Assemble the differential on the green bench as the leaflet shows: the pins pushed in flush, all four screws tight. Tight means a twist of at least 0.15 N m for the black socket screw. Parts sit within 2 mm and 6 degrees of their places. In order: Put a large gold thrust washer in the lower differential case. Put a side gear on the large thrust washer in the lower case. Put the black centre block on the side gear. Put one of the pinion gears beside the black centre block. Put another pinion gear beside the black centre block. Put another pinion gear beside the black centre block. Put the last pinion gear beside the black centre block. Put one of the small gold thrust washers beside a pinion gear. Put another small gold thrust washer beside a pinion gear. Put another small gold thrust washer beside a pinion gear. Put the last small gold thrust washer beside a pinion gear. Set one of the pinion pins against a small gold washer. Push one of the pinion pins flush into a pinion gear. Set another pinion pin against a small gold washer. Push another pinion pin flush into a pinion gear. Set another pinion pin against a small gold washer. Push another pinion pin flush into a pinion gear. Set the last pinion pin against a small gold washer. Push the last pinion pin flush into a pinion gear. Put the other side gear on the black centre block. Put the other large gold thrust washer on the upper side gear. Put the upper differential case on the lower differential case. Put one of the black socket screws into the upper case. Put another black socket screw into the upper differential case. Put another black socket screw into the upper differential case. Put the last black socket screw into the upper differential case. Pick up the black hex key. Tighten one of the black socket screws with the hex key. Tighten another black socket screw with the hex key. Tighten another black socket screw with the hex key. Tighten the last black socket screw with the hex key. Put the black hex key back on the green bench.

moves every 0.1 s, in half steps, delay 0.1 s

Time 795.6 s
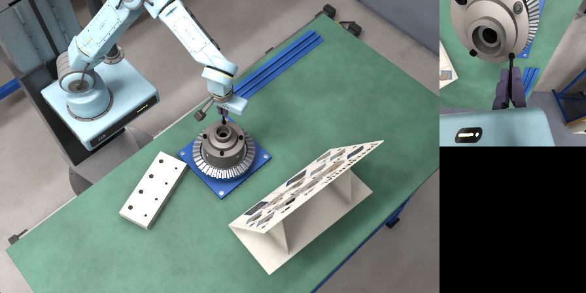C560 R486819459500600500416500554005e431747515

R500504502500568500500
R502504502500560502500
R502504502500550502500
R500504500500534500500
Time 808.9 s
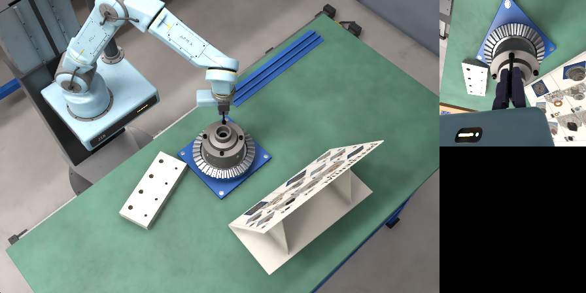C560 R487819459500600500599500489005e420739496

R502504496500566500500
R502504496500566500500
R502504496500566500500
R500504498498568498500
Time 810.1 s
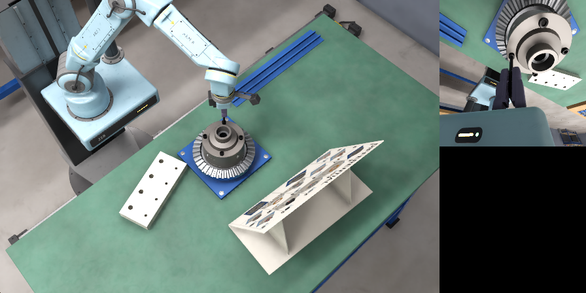C560 R487819458499600500493500400005e425742504

R500502498498566498500
R500504498500566500500
R500504498500566500500
R500504500498566498500
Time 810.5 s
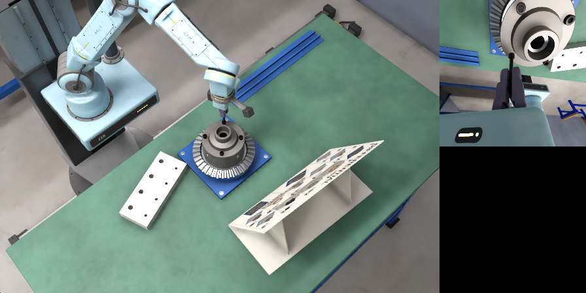C560 R487819458499600501451500413005e427743506

R500502500498566498500
R500502500498566500500
R500504500498566500500
R500504500498566500500
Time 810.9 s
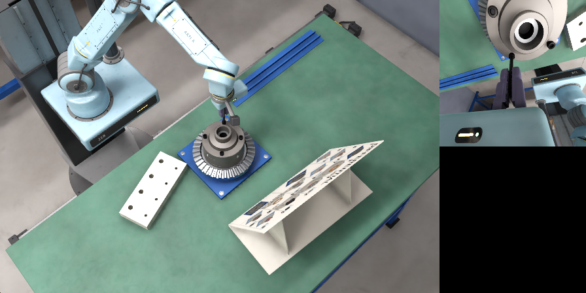C560 R486819458500600500411500453005e429744510

R500504500500568500500
R500504500500566500500
R500504500498566500500
R500502500498566500500
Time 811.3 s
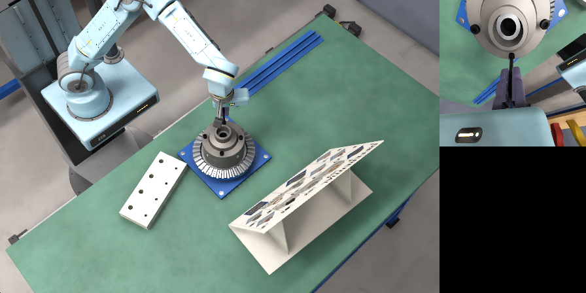C560 R486819458499600501400499496005e430746512

R500504502498568500500
R502504502498566500500
R502504500500566500500
R500504500500566498500
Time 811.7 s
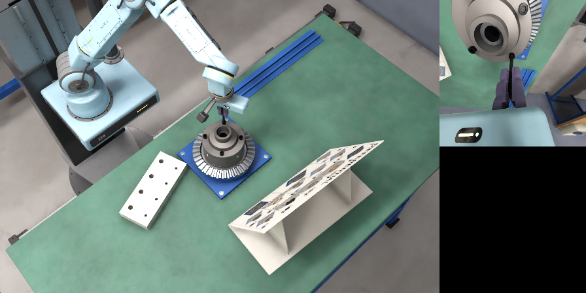C560 R486819459499600501415499552005e432748516

R500504502498564498500
R502504502498564500500
R504504500500558502500
R502504500500548500500
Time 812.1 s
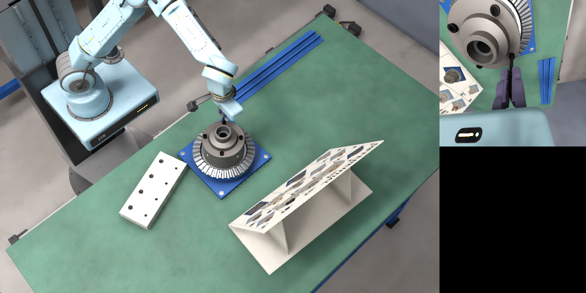C560 R486819459499600500448499586005e434750519

R500504500500530498500
R500504500500512498500
hold
hold
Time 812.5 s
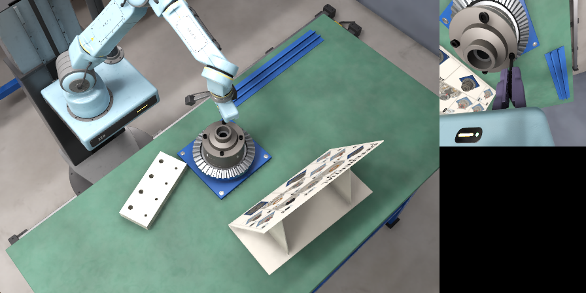C560 R486819459500600500461500592005e434750519

R500498500500500500500
R502494498
R502490500
R502490500
hold
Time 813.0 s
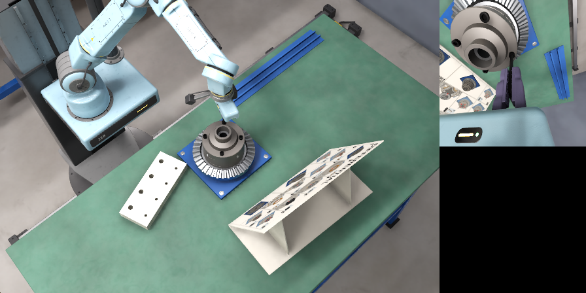C560 R486818459500600500461500592005e434750519

R500498500500496500500
R500500500500484500500
R500500500500470500500
R498500498500450500500
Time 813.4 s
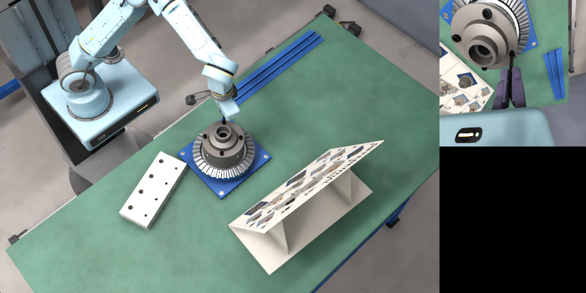C560 R486817459500600500450500587005e433749519

R498498498500430500500
R500498496500416500500
R500500496500408500500
R502500498500404500500
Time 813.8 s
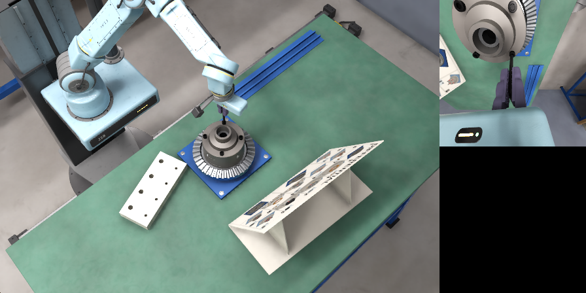C560 R486817458499600500409499542005e431747515

R500498498500404500500
R502498498500402500500
R502498498500402498500
R502500500500404498500
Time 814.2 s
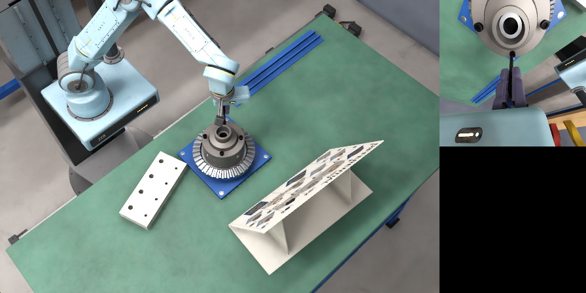C560 R487817458500600500402500478005e429745512

R502500500500402500500
R502500500500404500500
R502502500500402500500
R502502500500404500500
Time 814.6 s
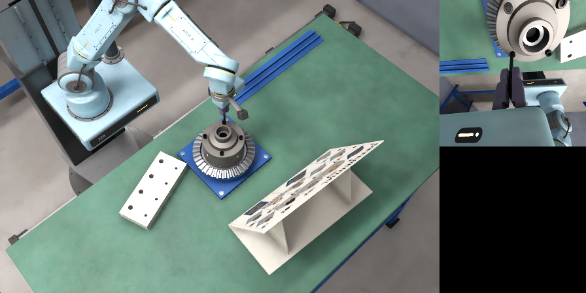C560 R487817458500600500451500413005e426742507

R502500500500404500500
R502500500500404500500
R502500502500404502500
R502500502500402502500
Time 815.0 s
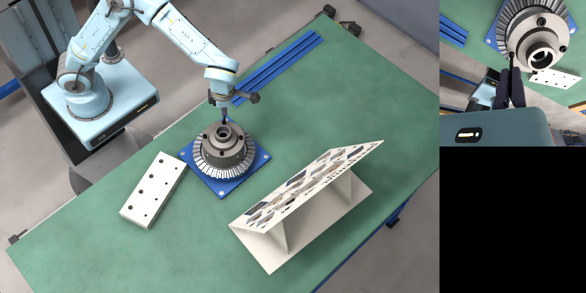C560 R487817458500600500522500403005e423740502

R500500502500402500500
R500500504500404500500
R500500504500404500500
R500500504500404500500
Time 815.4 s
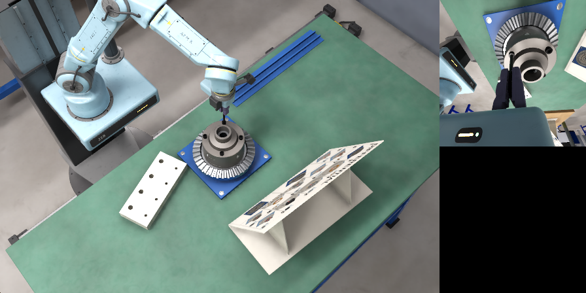C560 R487817459500600500582499443005e421739498

R498500502500402500500
R498500502500402502500
R500500502500404502500
R500500502500404500500
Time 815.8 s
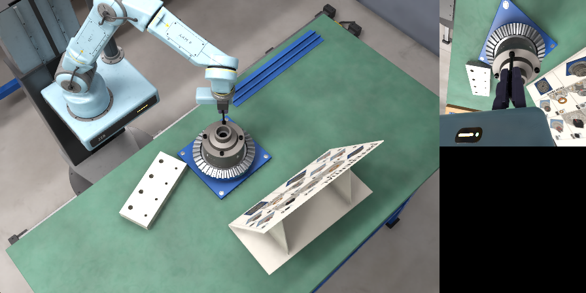C560 R487817459500600500600500506005e419738495

R498500502500404500500
R496500502500410500500
R498500502500422500500
R498500500500442498500
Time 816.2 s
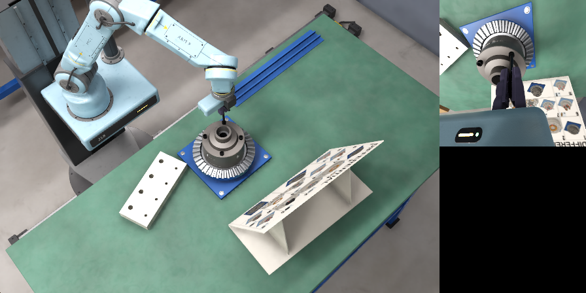C560 R487817460500600500573500568005e417738491

R500500498500460500500
R498498500500480500500
R500500500
R500500500500498500500
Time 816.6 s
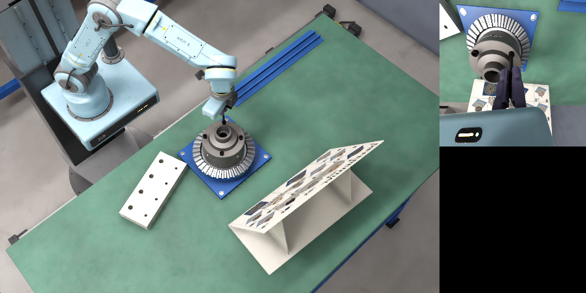C560 R486817460500600500553500585005e416737489

hold
hold
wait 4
R500502500
R500504500
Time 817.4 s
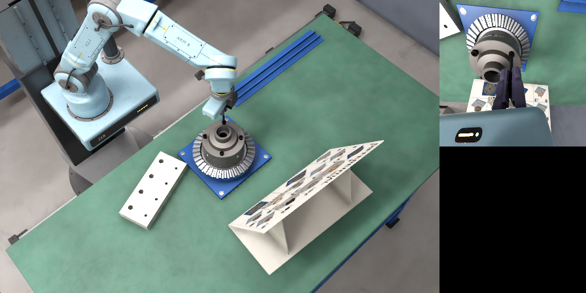C560 R486817460500600500553500585005e416738489

R500504498
R500504498
hold
R498504500
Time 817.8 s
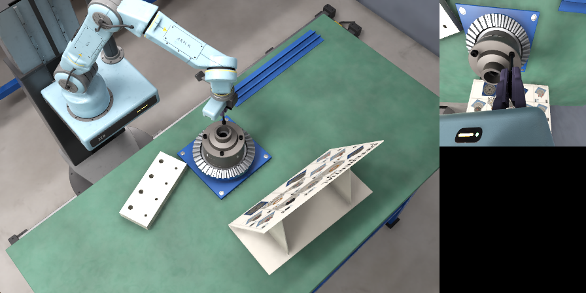C560 R486818459500600500553500585005e416738489

hold
R500498500
hold
hold
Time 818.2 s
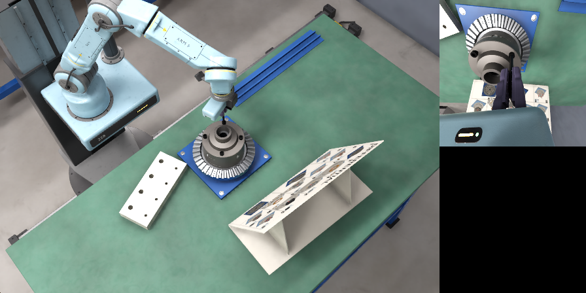C560 R486818459500600500553500585005e416738489

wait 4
R500502500
R500504500500506500500
R500506500500522500500
R500506500500536500500
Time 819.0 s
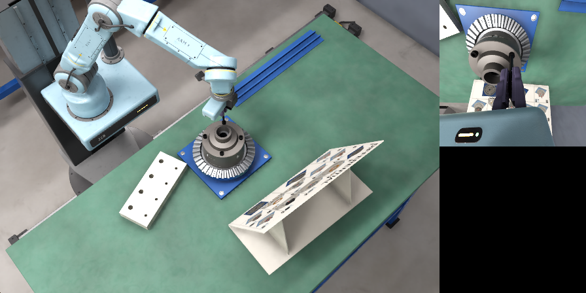C560 R486819460500600500556500583005e417738489

R500504500500542500500
R500504500500540500500
R500504500500540500500
R502504500500540502500
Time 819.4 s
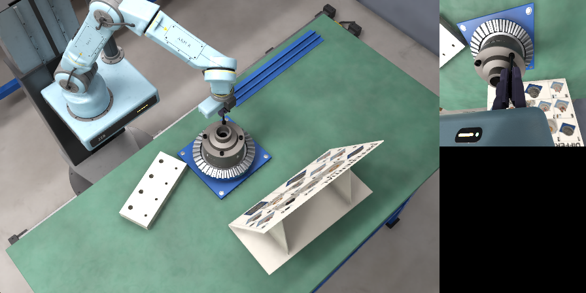C560 R487819460501600500579499562005e417738491

R502504500500540502500
R500504500500542500500
R500504500500542500500
R500504498502544500500
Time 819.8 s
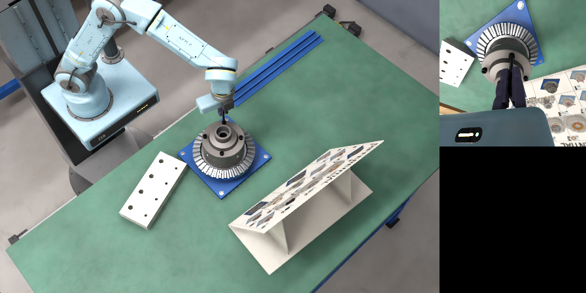C560 R487819460501600499594500534005e418738493

R502504498502552500500
R502502498500560500500
R500502498500566500500
R500504498500568500500
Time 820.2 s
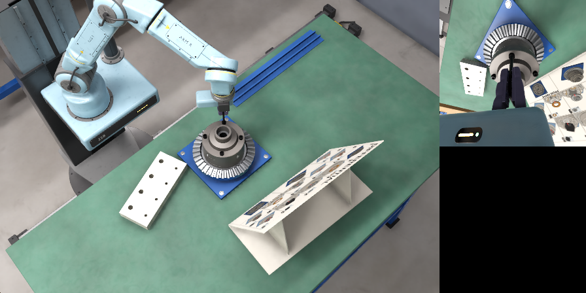C560 R487819459500600500600500493005e420739495

R500504498500568500500
R502504498500566502500
R502504498500566502500
R500504498500566500500
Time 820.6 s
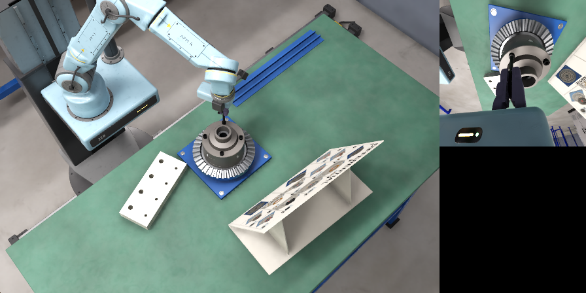C560 R487819459500600500583500445005e422740498

R500502498500566498500
R500502498500566500500
R500504498500566500500
R500504498500568500500
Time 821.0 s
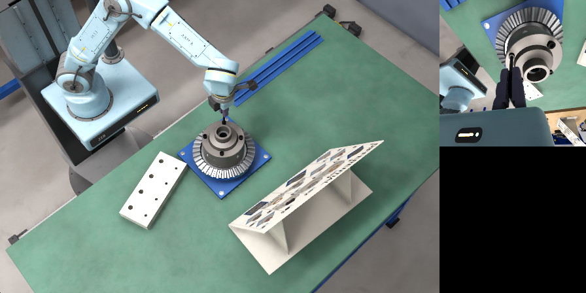C560 R487819459500600500546500411005e423740501

R500502498500568500500
R500502500498566500500
R500504500498566500500
R500504498500566500500
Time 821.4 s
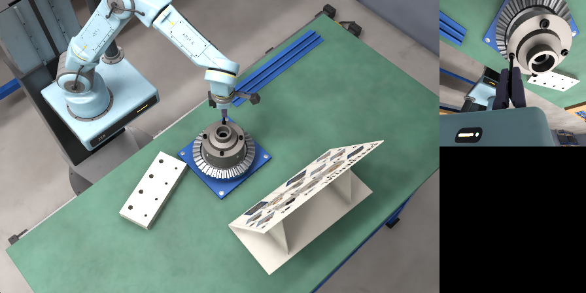C560 R487819458500600499496499400005e425742504

R500502498500566500500
R500504498500566500500
R498502500498566498500
R498504500498566498500
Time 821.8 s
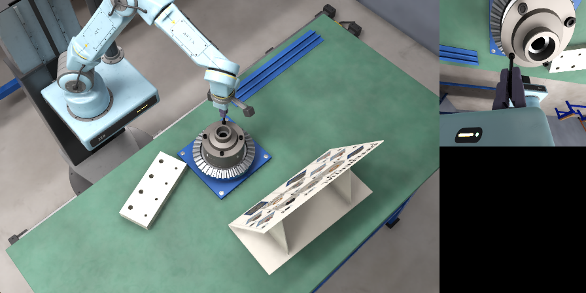C560 R487819458499600500447500415005e426743507

R500502498500566500500
R500504500500568502500
R500504500498568500500
R500502500498566500500
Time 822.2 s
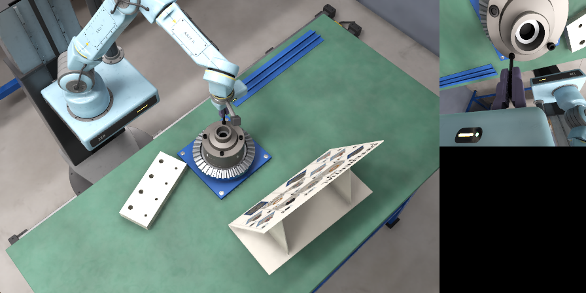C560 R486819458500600500412500452005e428744510

R500502500500566500500
R500504500498566500500
R500504500498566500500
R500502500498566500500
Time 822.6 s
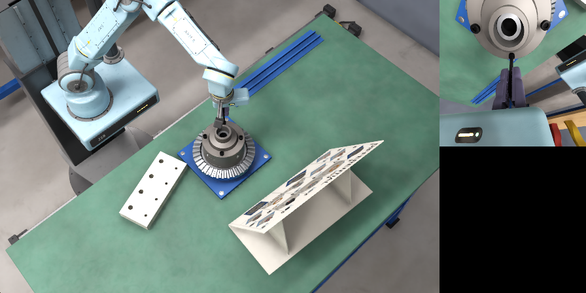C560 R486819458499600500400499501005e430746513

R500504500498566500500
R500504500498566500500
R500502500500566500500
R500504500500566500500
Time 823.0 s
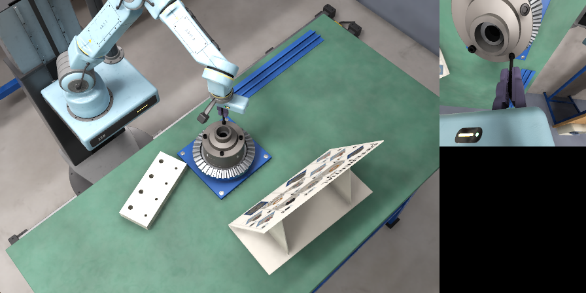C560 R486819459500600500410500544005e431747515

R500504502498566500500
R500504502498566500500
R502502500500556502500
R502504500500544502500
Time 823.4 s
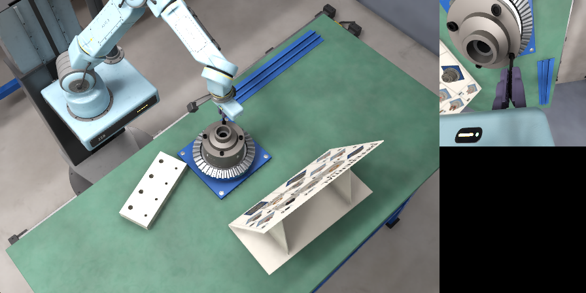C560 R486819459500600500447500585006e434749518

R500504500500526500500
R500500500500488500500
hold
hold
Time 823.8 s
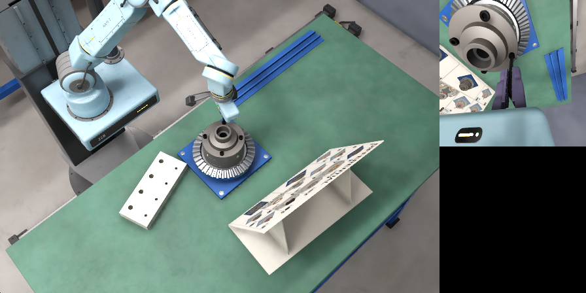C560 R486819459499600500452500588006e434750518

hold
hold
R498500500500504500500
R498500498500508500500
R498500500500512500500
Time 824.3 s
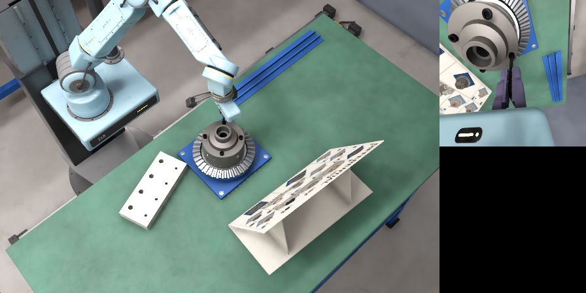C560 R486819459500600500454500589006e434750519

R498500500500512500500
R496500500500508500500
hold
hold
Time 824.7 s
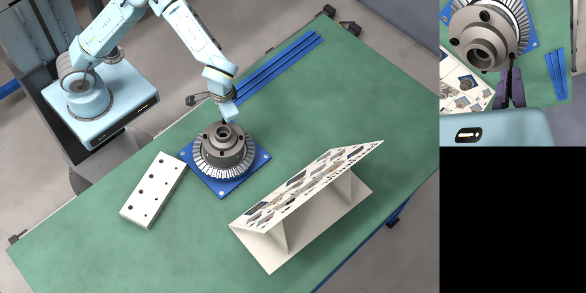C560 R486819459500600500459500591006e434750519

hold
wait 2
R498500500500494502500
R500500500500484502500
R500500500500480500500
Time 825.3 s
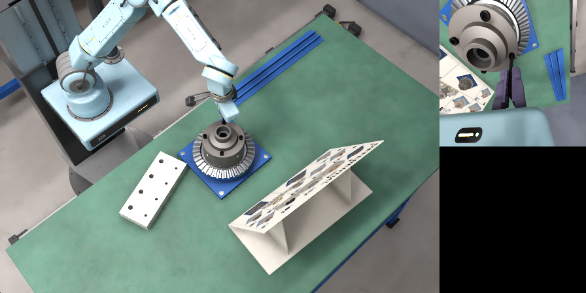C560 R486819459500600500454500589006e434750519

R500498500500480500500
R500496500
R500492500
R500488500
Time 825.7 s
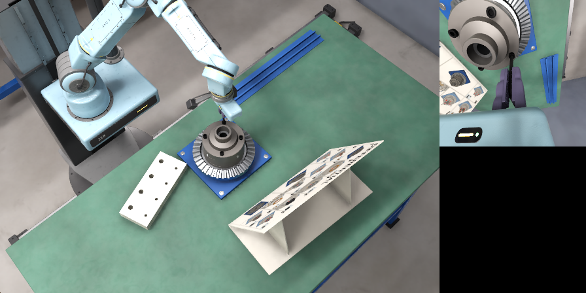C560 R486819459499600500446500584005e433749518

R502486500
hold
hold
hold
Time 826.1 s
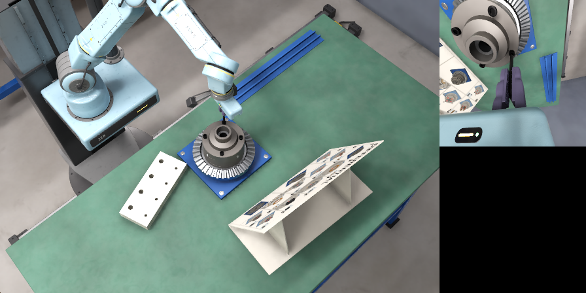C560 R486817459500600500446500584005e433748518

R500500500500482500500
R500498500500468500500
R500498500500464500500
R500500498500464500500
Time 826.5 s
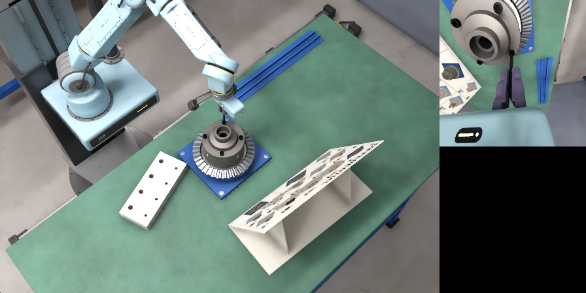C560 R486817459499600500431500572005e432748517

R498500498500462498500
R498498498500462498500
R498496498500464500500
R500498498500464500500
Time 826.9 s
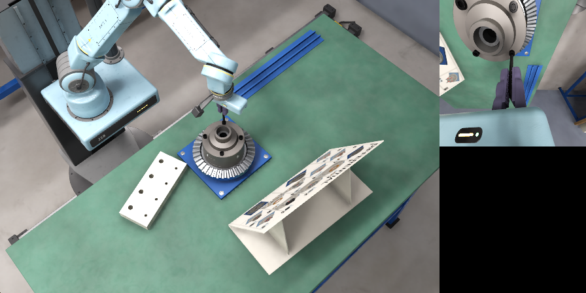C560 R486816459500600500415500553005e431746516

R500498500500464500500
R500498500500464500500
R502498498500464500500
R502496498500464500500
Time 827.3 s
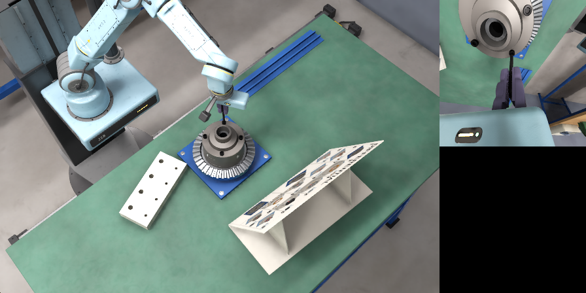C560 R486816458500600500403500524005e429745514

R502496498500464500500
R502498498500464500500
R502498496500464500500
R502496496500464500500
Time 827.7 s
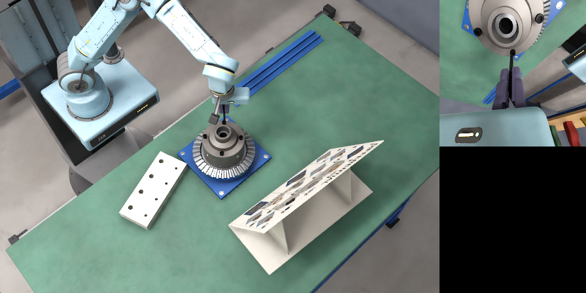C560 R487815458500600500400500496005e428744512

R502498496500464500500
R504498496500464500500
R504498496500464500500
R502498496500464500500
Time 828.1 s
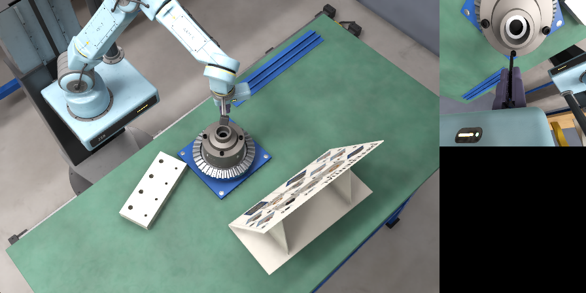C560 R487815457500600500404500471005e428744510

R504500494502464500500
R505500492502464500500
R504500494500464500500
R504498494500464500500
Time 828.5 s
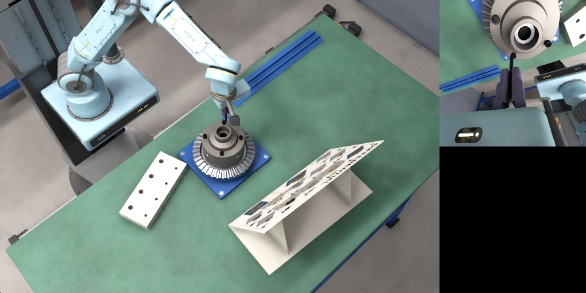C560 R488815456500600500416500446005e428744507

R506500494500462500500
R506502494500464500500
R506500494500464500500
R508500495500464500500
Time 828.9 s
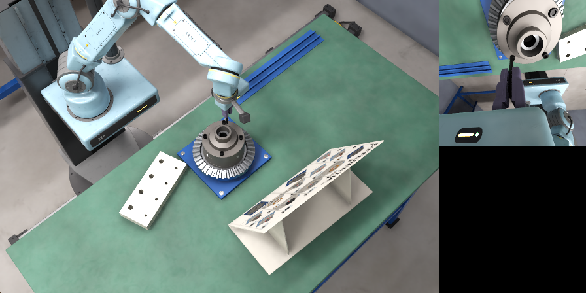C560 R489815455500600500434500425005e428744505

R508500495500464500500
R506500494500464500500
R507500492500462500500
R507500492500464500500
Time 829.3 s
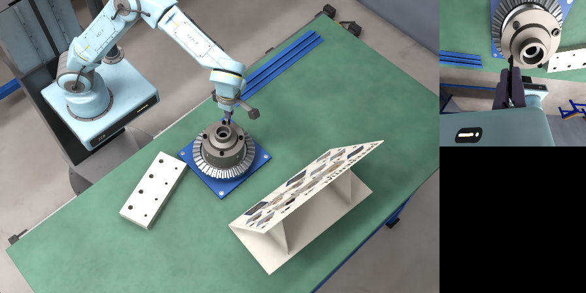C560 R491815454500600500458500409005e428744503

R507500492500464500500
R506500494500464500500
R506500494500464500500
R506498494500464500500
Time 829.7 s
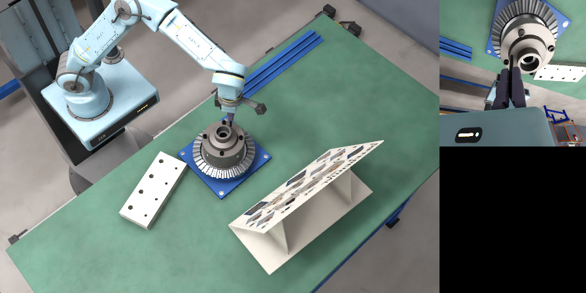C560 R492815452500600500485500401005e429745500

R507498492500464500500
R507500492500464500500
R506502494500464500500
R506500494500464500500
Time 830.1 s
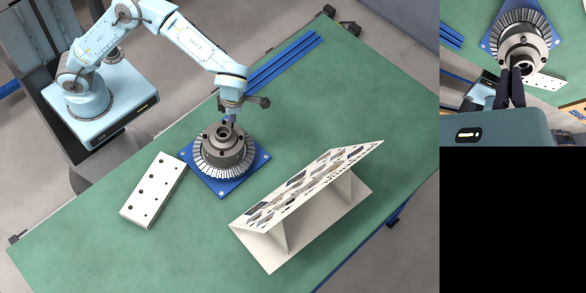C560 R494815450500600500514500401005e429745497

R507498492500464500500
R506500494500464500500
R506500494500464500500
R508500495500464500500
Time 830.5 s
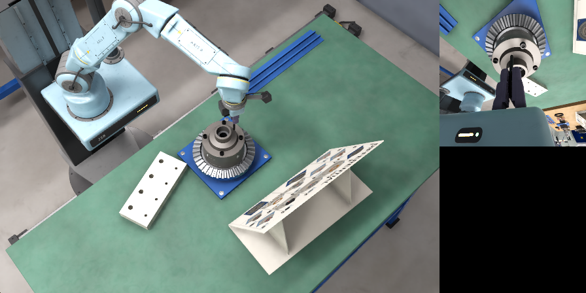C560 R495814449500600500544500410005e430746494

R506500494500464500500
R506502494500464500500
R506500496500462500500
R506500496500462500500
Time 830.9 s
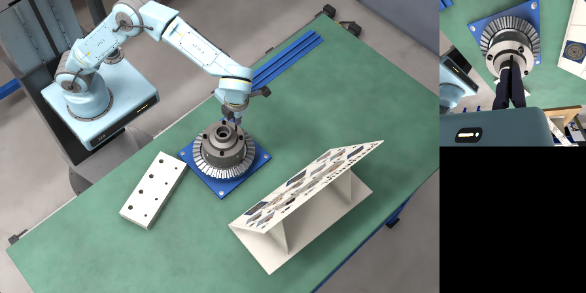C560 R497815448500600500567500426005e430747492

R504500494500464500500
R504500494500464500500
R504500494500464500500
R504500496500464500500
